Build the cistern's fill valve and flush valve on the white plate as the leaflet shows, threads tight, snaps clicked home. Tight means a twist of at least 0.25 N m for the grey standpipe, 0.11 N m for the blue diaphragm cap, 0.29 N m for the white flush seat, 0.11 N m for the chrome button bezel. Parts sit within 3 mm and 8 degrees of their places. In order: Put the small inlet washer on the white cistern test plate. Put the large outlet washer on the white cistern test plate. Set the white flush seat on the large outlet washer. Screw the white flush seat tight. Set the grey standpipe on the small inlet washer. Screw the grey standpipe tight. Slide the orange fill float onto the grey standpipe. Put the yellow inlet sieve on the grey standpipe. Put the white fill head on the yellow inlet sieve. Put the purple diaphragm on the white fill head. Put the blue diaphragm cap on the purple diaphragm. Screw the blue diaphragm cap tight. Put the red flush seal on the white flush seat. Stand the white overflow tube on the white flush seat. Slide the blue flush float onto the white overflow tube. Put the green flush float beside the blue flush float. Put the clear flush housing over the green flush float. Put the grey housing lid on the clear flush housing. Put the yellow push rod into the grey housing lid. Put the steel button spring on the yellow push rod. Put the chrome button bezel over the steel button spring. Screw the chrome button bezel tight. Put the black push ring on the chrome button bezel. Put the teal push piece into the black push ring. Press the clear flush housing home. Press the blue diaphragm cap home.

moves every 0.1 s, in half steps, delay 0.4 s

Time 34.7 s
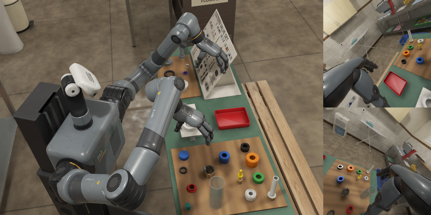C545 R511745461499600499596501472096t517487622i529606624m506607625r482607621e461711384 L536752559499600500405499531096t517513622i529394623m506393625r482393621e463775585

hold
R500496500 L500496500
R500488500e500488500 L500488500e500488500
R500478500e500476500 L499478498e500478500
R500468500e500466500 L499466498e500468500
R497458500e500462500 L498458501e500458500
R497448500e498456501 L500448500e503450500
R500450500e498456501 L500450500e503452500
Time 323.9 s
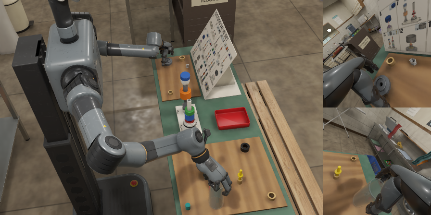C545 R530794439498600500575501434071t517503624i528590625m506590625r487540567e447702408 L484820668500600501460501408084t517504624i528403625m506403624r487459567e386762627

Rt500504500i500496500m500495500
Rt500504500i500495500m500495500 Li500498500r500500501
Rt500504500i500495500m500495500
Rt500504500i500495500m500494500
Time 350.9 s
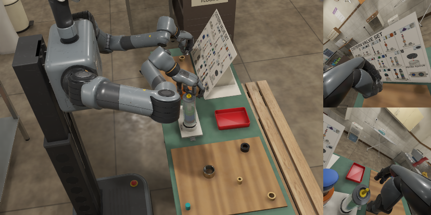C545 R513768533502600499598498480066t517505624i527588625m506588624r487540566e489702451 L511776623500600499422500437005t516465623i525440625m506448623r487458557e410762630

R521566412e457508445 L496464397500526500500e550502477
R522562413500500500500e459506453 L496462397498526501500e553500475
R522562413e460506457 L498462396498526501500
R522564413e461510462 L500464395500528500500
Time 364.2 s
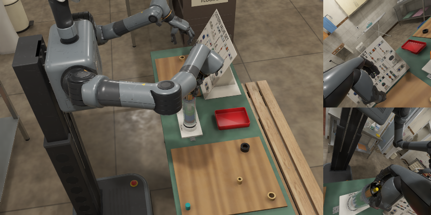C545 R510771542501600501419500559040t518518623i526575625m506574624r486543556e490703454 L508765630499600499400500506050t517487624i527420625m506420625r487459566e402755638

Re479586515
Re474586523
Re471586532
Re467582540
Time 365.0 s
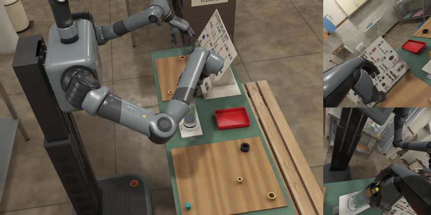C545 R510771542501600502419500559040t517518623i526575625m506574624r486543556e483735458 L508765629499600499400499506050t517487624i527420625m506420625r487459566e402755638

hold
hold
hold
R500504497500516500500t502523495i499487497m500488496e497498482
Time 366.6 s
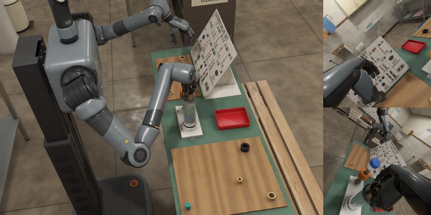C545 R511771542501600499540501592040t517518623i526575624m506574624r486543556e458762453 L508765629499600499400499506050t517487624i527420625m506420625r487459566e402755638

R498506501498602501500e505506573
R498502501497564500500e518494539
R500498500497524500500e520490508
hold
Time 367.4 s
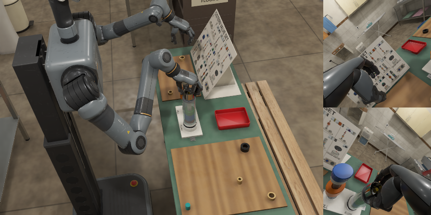C545 R511771541499600498600501497040t517518623i526575624m506574624r486543556e453768472 L508765630499600499400499506050t517487624i527420625m506420625r487459566e402755638

Rt502520496 L500500500
hold
Rt501515498i499492499m500493498
R498500501500496500500t500505500i500497500m500498500
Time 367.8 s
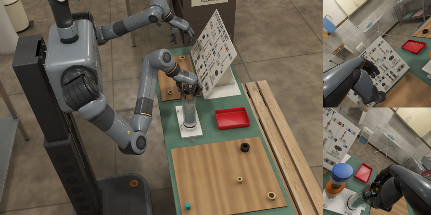C545 R511771541499600498600501497040t517518623i526575624m506574624r486543556e453768472 L508765630499600499400499506050t517487624i527420625m506420625r487459566e402755638

R500500500500490500500t500499500i500501500m500501500 L500500500
R500500500500478500500t500499500i500501500m500501500
R500500500500464500500t500499500i500502500m500502500
R500502497500440500500t500498500i500502500m500502500
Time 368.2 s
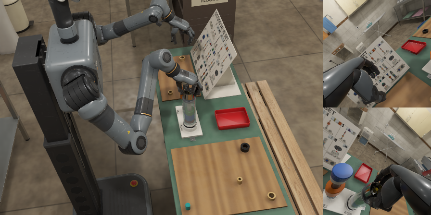C545 R511771541499600498600501498041t517517624i526575625m506574624r486543556e453768472 L508765629499600499400499506050t517487624i527420625m506420625r487459566e402755638

R500502497500416500500t500495500i501506500m500506500r500499502
R500500497501404502500t500493499i501506500m500508500r500499505
R500498497501402502500t500496500m500506500r500499505
R500498500503402500500r500499505
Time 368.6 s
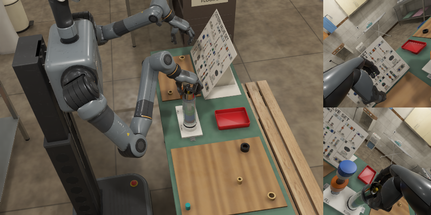C545 R511771542500600497597501526046t517515624i526577625m506576624r486543556e453767465 L508765630499600499400499506050t517487624i527420625m506420625r487459566e402755638

R501498502503402500500r500499505
R502498499501402502500r500499505
R502498499501402502500t499501500
R502500499501402502500
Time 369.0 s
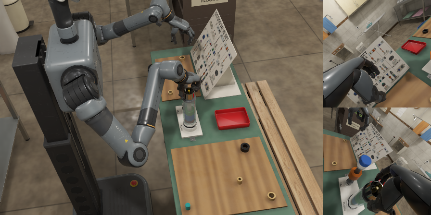C545 R511771542501600497556502583057t517509624i527583625m506583624r487542562e456762453 L508765629499600499400500506050t517487624i527420625m506420625r487459566e402755638

R503500500501404502500e552464529
R501498502501402502500
R500498503501402502500
R498498501501402502500e557444550
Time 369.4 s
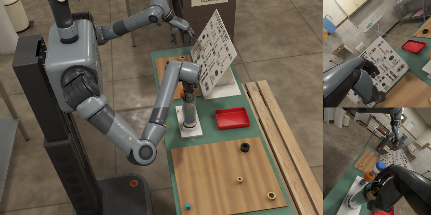C545 R510771542502600498486502599057t517510624i527583625m506583624r487541566e467753451 L508765629499600499400500506050t517487624i527420625m506420625r487459566e402755638

R500498500500408503500e561422538
R502498499498444501500
R502498499500480500500e516474506
hold
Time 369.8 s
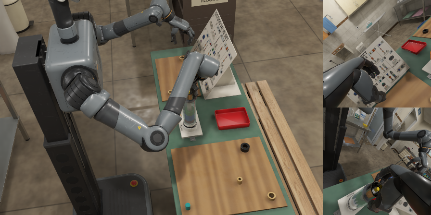C545 R510771542502600501430501572057t516510624i527583625m506583624r487541566e475747458 L508765629499600499400499506050t517487624i527420625m506420625r487459566e402755638

hold
hold
hold
R500502500500502500500t500505500i499494500m500495500
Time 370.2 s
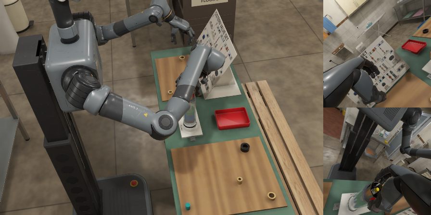C545 R510771542501600501410500543057t516510624i527583625m506583624r487541566e484736463 L508765630499600499400499506050t517487624i527420625m506420625r487459566e402755638

R500504500500504500500t500511500i499489500m500489501
R499502498500506500500t500511500i499488500m500488500
R499500498500506500500t501500500i500499500m500499500
R500500500500506500500t501507499i500499500m500500499r500500499
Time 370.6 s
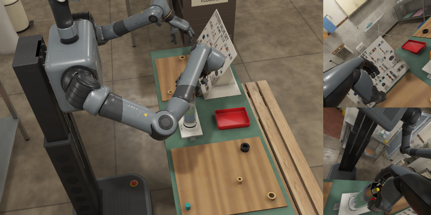C545 R510771542501600501410500544055t516511624i527582625m506583624r487541566e484736463 L508765630499600499400499506050t517487624i527420625m506420625r487459566e402755638

R500500500500510500500t502519496i500494498m500495497r500500497
R500500500500518500500t502528493i499487497m500488496
R499500498500524500500t502525494r500500497
R499502498500530500500t502527493i499483497m500485496r500500497
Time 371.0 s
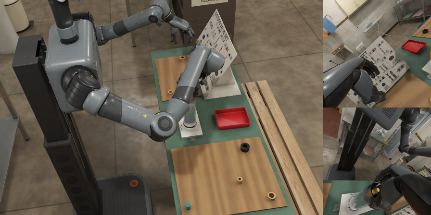C545 R510771541501600501412500547044t516515624i526576625m506576625r487541566e483736462 L508765629499600499400499506050t517487624i527420625m506420625r487459566e402755638

R500506497500540500500
R502506499499564498500t503527493r500500497
R500506497499588498500r500500497
R499506498500600500500
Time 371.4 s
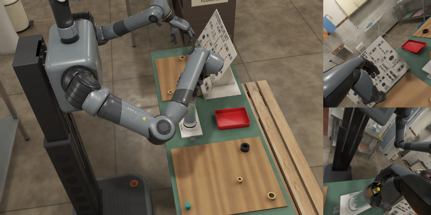C545 R510771542501600501420500559040t516519623i526576624m506576624r487541563e482738459 L508765629499600499400499506050t517487624i527420625m506420625r487459566e402755638

R498508497500602500500i499485497r500501497
R499508498499604498500e448536464
R499508498499604498500e451542483
R497508500499602498500t504528493m500486497r500501499e458546503
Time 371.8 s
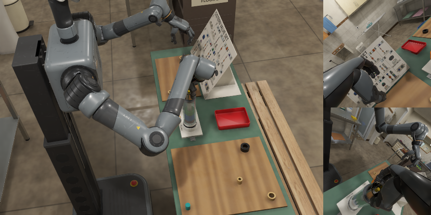C545 R510772542502600499469501595040t515519623i526575624m506576624r487541559e473743447 L508765629499600499400500506050t517487624i527420625m506420625r487459566e402755638

R499508498499602498500e466546524
R499508498498604501500
R499508498498604501500
R498508501497602500500
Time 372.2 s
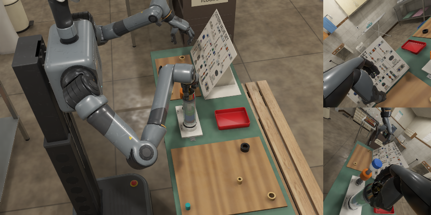C545 R510772542501600498535501594040t515519623i526575624m506576624r487542557e466749442 L508765629499600499400499506050t517487624i527420625m506420625r487459566e402755638

R498506501497596500500
R498502501497562500500
R497500500
R499500498
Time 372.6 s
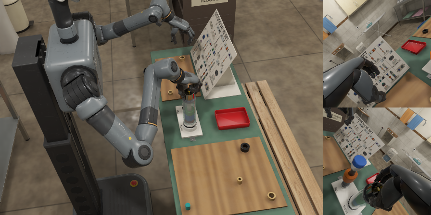C545 R510772542500600499590501544040t516519623i526575624m506575624r486542556e460758451 L508765629499600499400499506050t517487624i527420625m506420625r487459566e402755638

R500500497498500501500
R499500498
R498500501 L498500501
Rt503521495i499488498m500489497
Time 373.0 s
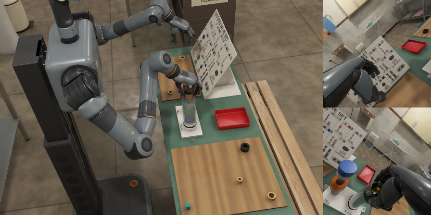C545 R510771542500600498600500509040t516519623i526575625m506575624r486542556e460762462 L508765630499600499400499506050t517487624i527420625m506420625r487459566e402755638

R500500500498496501500t501507499i500496499m500496499
R499498498500490500500t500499500i500501500m500501500
R499498498500478500500i500501500
R499500498501464502500t499499500i500502500m500502500
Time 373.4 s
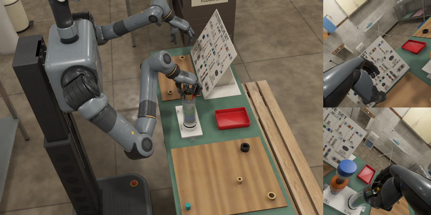C545 R510771542500600498600501509040t516519623i526575625m506575624r486542556e461762462 L508765629499600499400499506050t517487624i527420625m506420625r487459566e402755638

R499500498501434502500t500498500i500502500m500502500
R500500497501408502500t500494500i501506500m500506500r500499502e505468423 L502500499
R500500497500394500500t500492500i501507500m500507500r500499505
R502498499501390502500t500495500m500505500r500499505
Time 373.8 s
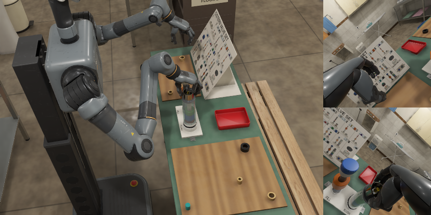C545 R510771542500600497597501525044t516516624i526577625m506577624r486542556e460761458 L508765629499600499400499506050t517487624i527420625m506420625r487459566e402755638

R502498499501392502500i500502500m500501500r500499506 L500500500
R503498500501392502500i500499500r500499505
R503498500502392503500t501501500i500499500r500499504e543458509
R503498500502392503500r500500503
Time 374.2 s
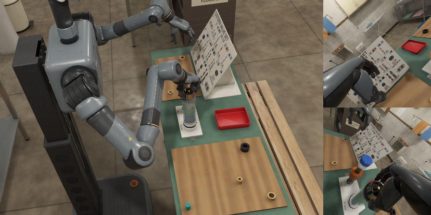C545 R510772542501600496555502584058t516510624i527584625m506584624r487541561e463753444 L508765629499600499400499506050t517487624i527420625m506420625r487459566e402755638

R503498500502390503500
R501498502501390502500r500500501
R501498504501390502500
R500500503500398503500
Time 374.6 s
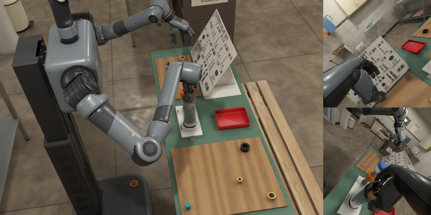C545 R510772541502600498488502599057t517510624i527583625m506583624r487540565e469745443 L508765629499600499400500506050t517487624i527420625m506420625r487459566e402755638

R498500501500436503500
R500498500498476501500
hold
hold
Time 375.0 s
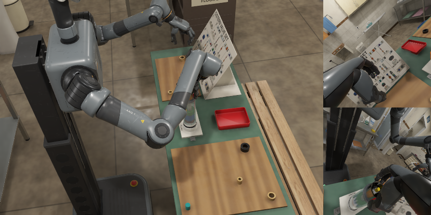C545 R510772542502600501420501560056t517510624i527583625m506583624r487540567e481738455 L508765629499600499400499506050t517487624i527420625m506420625r487459566e402755638

hold
hold
R500502503
hold
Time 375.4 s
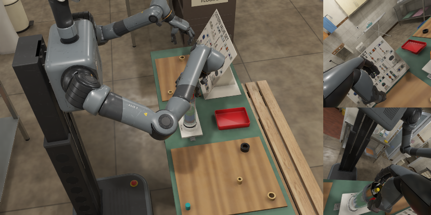C545 R510771541501600501410501544056t517510624i527583625m506583624r487540567e484735462 L508765629499600499400499506050t517487624i527420625m506420625r487459566e402755638

hold
hold
R500498500500502500500t500505500i499494500m500494500
R501498502500504500500t500511500i499489500m500489500
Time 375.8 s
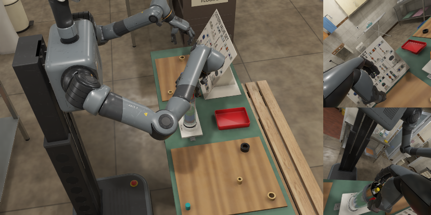C545 R510772542501600500410501544056t517510624i527583625m506583624r487540567e484735462 L508765629499600499400499506050t517487624i527420625m506420625r487459566e402755638

R500498500500504500500t500512500i499488500m500488500
R499500498500504500500t500502500i500499500m500499500
R499500498500506500500t501511498i500496499m500497498r500500498
R500498500500510500500t502523495i499491498m500492497r500500497
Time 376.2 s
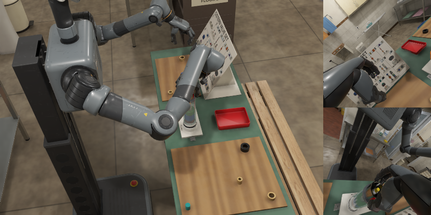C545 R510771542501600500411501545047t517514624i526578625m506578625r487540567e484735462 L508765629499600499400499506050t517487624i527420625m506420625r487459566e402755638

R500498500500518500500t503528493i499487497m500488496
R500500500500524500500t502525494i499486498r500500497
R499506498500530500500t503527493i499483497m500485496r500500497
R499508498500540500500
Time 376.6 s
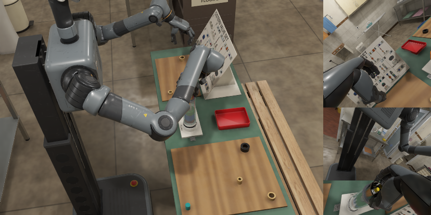C545 R510771542501600500413501549042t517518624i526576625m506576624r487540566e484735461 L508765629499600499400499506050t517487624i527420625m506420625r487459566e402755638

R499508498500564500500t503528493r500500497
R498506501500588500500
R500506500500600500500
R500506500500602500500t504529492m500487496r500501497e447534449
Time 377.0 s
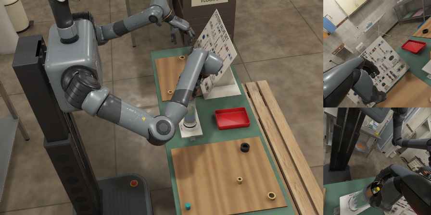C545 R510772542501600500427501568040t516519623i526575625m506574624r487540562e481738456 L508765629499600499400499506050t517487624i527420625m506420625r487459566e402755638

R498506501499604498500
R498506504499604498500 L500500503
R498506504500602500500e460546502
R498508501500602500500r500501499
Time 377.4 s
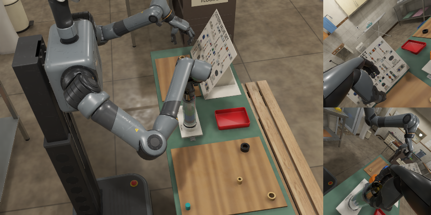C545 R510772542501600499488501599040t516518624i526575625m506574624r487541559e472743444 L508765629499600499400499506050t517487624i527420625m506420625r487459566e402755638

R498508501499602498500
R500506500499604498500
R501506502497604500500 L503502500
R501506502497596500500
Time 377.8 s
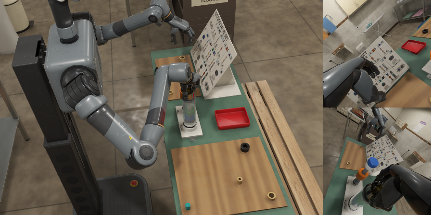C545 R510772542500600498560502580040t516518623i526575625m506574624r487542557e463752444 L508765629499600499400499506050t517487624i527420625m506420625r487459566e402755638

R500502503497560500500
R498498501497522500500
R500498497
hold
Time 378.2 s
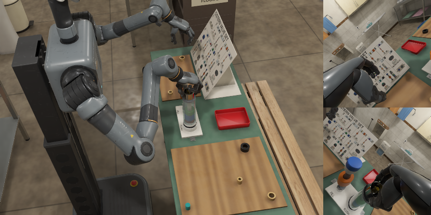C545 R511772542499600499596501527040t516518623i526575625m506574624r486542556e462759454 L508765629499600499400499506050t517487624i527420625m506420625r487459566e402755638

hold
hold
R500498503500498500500t503522495i499488498m500490498
R500498503500492500500t501508499i500496499m500497499
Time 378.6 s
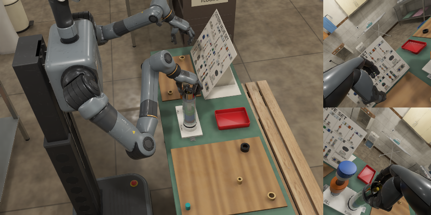C545 R511771542499600498600501509040t517518623i526575625m506574624r486542556e462761462 L508765629499600499400499506050t517487624i527420625m506420625r487459566e402755638

R500500500500478500500t500499500i500501500m500501500
R499500498501462502500t500499500i500501500
R499500496501434502500t500498500i500502500m500502500
R500502497500408500500t500498500i500502500m500502500
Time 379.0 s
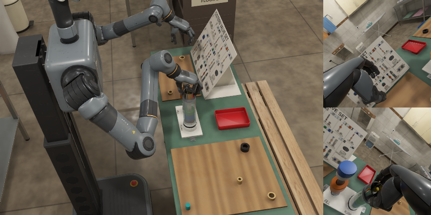C545 R511771542499600498599501510040t517518624i526575625m506574624r486542556e462761462 L508765630499600499400499506050t517487624i527420625m506420625r487459566e402755638

R500500497500394500500t500494500i501505500m500506500r500499502
R500500497501392502500t500494500i501506500m500507500r500499505
R500498500503392500500i500504500r500498506 L500500500
R501498502503390500500t500498500r500498506
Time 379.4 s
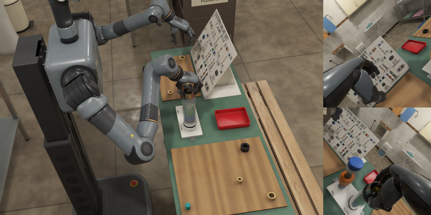C545 R511771542500600497583502555046t517515624i526578625m506577624r486542556e462757450 L508765629499600499400500506050t517487624i527420625m506420625r487459566e402755638

R501498502501390502500r500499505
R502498499502392503500r500500504
R502500499502392503500t500501500e551470552
R500498500501390502500
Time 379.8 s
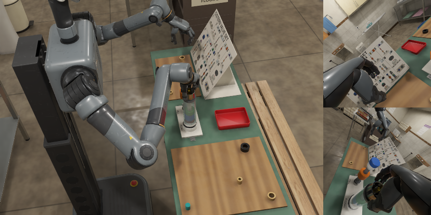C545 R510772542501600498528502596057t517510624i527583625m506583624r487541562e465749442 L508765629499600499400500506050t517487624i527420625m506420625r487459566e402755638

R500498503500390500500
R501498502500398500500
R501498502500436503500
R500498500498476501500
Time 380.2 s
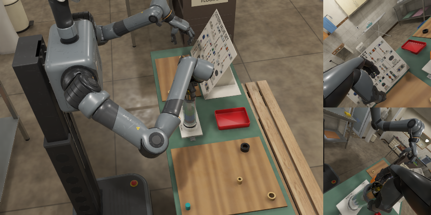C545 R510772542502600500450501586057t517510624i527583625m506584624r487540566e476740448 L508765629499600499400499506050t517487624i527420625m506420625r487459566e402755638

hold
hold
hold
hold
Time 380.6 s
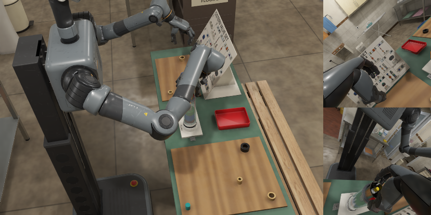C545 R510771542501600501410500544057t517510624i527583625m506584624r487540566e484734462 L508765630499600499400499506050t517487624i527420625m506420625r487459566e402755638

R500502503500502500500t500505500i499494500m500495500
R498502501500504500500t500511500i499489500m500489500
R499502498500504500500t500512500i499488500m500488500
R500500497500506500500t500502500i500499500m500499500
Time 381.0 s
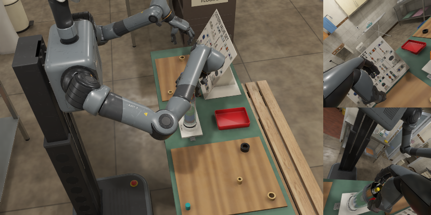C545 R510771542501600501410501544057t517510624i527583625m506584624r487540566e484734462 L508765629499600499400499506050t517487624i527420625m506420625r487459566e402755638

R502500499500508500500t501511498i500495499m500499499r500500499
R500500500500510500500t502522495i499490498m500494498r500500497
R500500500500516500500t503527493i499486497m500489497
R500500500500524500500i499485497m500489497r500500497
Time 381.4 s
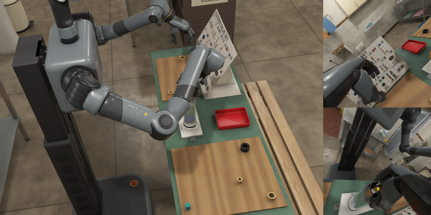C545 R510772542501600501411501546042t516516624i526576625m506574625r487540566e484734462 L508765629499600499400499506050t517487624i527420625m506420625r487459566e402755638

R499502498500530500500t503527493i498482496m500486496r500500497
R499508498500540500500
R499508498500564500500r500500497
R499506498499588498500t504528493r500500497
